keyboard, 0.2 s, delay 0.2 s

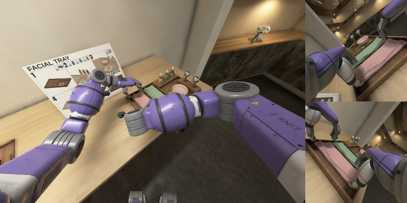R 7 449 299, 12 96 25, 44 -28 85, 58, tips 15 10 124, 21 83 125, 4 83 125, -13 84 122. L -110 448 437, 24 96 13, -85 27 -45, 58, tips 15 -10 124, 21 -84 126, 4 -83 125, -13 -83 121. Base. Head 3 51. Camera 520, 0 77 64, 100 0 0

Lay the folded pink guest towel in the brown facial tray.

-
